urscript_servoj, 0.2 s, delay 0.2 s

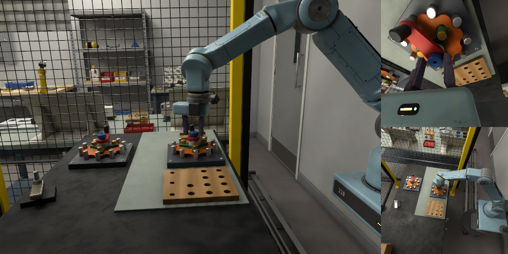R joints 13 36 5 85 -23 70 -92, 619 -97 81, 0 0 -100, -91 42 0, 38. Torso joints 587. Base. Camera 683 694 318, -5 -96 -27, -100 6 -3
servoj([0.2242, 0.6224, 0.0853, 1.4768, -0.3983, 1.2258, -1.5984])
rq_move(121)
set_torso([0.587])
set_base([0.000, 0.000, 0.0000])

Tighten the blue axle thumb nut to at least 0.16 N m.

servoj([0.2227, 0.6291, 0.0842, 1.4639, -0.4000, 1.2334, -1.5984])
set_base([0.000, 0.000, -0.0001])
